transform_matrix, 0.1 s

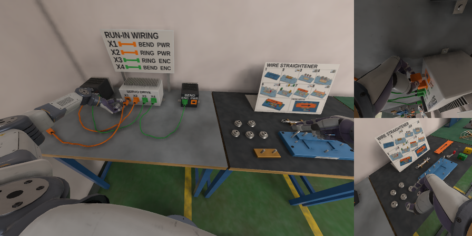R 514 -307 221, 36 60 -71, 70 -68 -21, 23, tips 15 20 124, 15 73 125, 6 43 74, -10 40 66, -22 39 60. L 611 535 50, 72 -69 -10, 9 -4 99, 8, tips 16 -31 124, 16 -63 125, 7 -45 63, -10 -43 56, -22 -42 51. Base. Head 17 46. Camera 127 24 540, 67 21 -72, 29 -96 0
right matrix: 0.611 0.702 0.365 0.514 0.424 -0.680 0.598 -0.307 0.668 -0.211 -0.713 0.221; gripper: 0.023; thumb: 0.015 0.020 0.124; index: 0.015 0.073 0.125; middle: 0.006 0.043 0.074; ring: -0.010 0.040 0.066; little: -0.022 0.039 0.060
left matrix: 0.687 0.094 0.720 0.611 0.726 -0.044 -0.686 0.535 -0.033 0.995 -0.099 0.050; gripper: 0.008; thumb: 0.016 -0.031 0.124; index: 0.016 -0.063 0.125; middle: 0.007 -0.045 0.063; ring: -0.010 -0.043 0.056; little: -0.022 -0.042 0.051
base: 0.000 0.000 0.000
head: 0.299 0.799

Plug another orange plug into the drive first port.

left matrix: 0.698 0.099 0.710 0.613 0.715 -0.035 -0.698 0.537 -0.044 0.994 -0.095 0.050; gripper: 0.000; thumb: 0.020 -0.067 0.107; index: 0.022 -0.028 0.107; ring: -0.011 -0.043 0.055; little: -0.021 -0.041 0.052
